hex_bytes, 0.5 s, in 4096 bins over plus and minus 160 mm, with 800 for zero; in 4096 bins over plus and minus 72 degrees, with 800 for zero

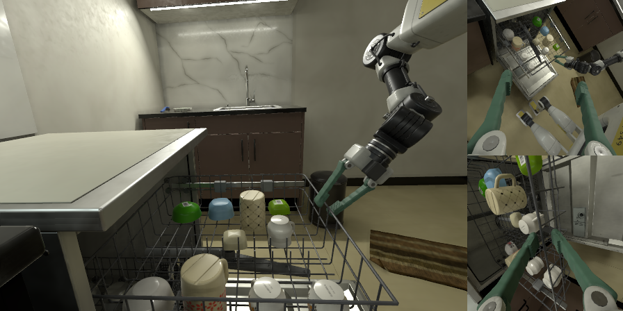R 224 274 508, -64 77 4, 77 64 -4, 26. L 210 -208 52, -19 73 66, 73 -34 59, 124. Camera 952, -1 25 97, 100 4 0

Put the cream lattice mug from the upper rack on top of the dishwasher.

8097A253B81F7E378ACA4800800800800800800000
